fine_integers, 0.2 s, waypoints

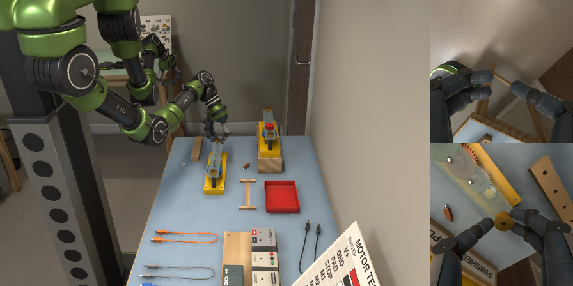R 377 284 98, 0 0 -100, -82 57 0, 22, tips 0 -19 145, 12 21 147, -12 20 147. L 100 759 142, 0 0 -100, 85 53 0, 22, tips 0 20 130, 12 -19 130, -12 -19 131. Base. Camera 499 -1005 851, -9 85 -51, 100 7 -5
37684,28359,9767,14625,-27769,-46,2232,0,-1925,14501,1152,2082,14723,-1152,1953,14671,10014,75899,14169,15246,27448,-44,2192,0,2020,12957,1152,-1861,13024,-1152,-1905,13059,0,0,0

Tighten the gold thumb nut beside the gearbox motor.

37689,28408,9781,17324,-26150,-37,2982,0,-2347,14501,1151,2382,14623,-1152,2333,14675,10011,75911,14163,15244,27446,-41,2225,0,2025,12951,1152,-1871,13016,-1151,-1914,13051,-3,0,4
